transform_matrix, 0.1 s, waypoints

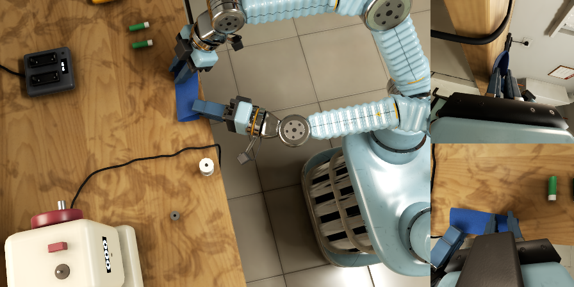R 649 -347 21, 53 11 -84, 20 -98 0, 24. L 618 -252 21, 87 -48 -9, 10 -1 100, 13. Camera 647 85 920, -5 -26 -96, -98 21 -1
right matrix: 0.826 0.204 0.526 0.649 0.174 -0.979 0.107 -0.347 0.537 0.003 -0.844 0.021; gripper: 0.024
left matrix: 0.483 0.099 0.870 0.618 0.875 -0.013 -0.484 -0.252 -0.037 0.995 -0.093 0.021; gripper: 0.013

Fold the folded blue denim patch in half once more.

right matrix: 0.828 0.204 0.523 0.649 0.175 -0.979 0.105 -0.347 0.533 0.004 -0.846 0.017
left matrix: 0.446 0.157 0.881 0.573 0.893 -0.017 -0.449 -0.230 -0.055 0.987 -0.148 0.022
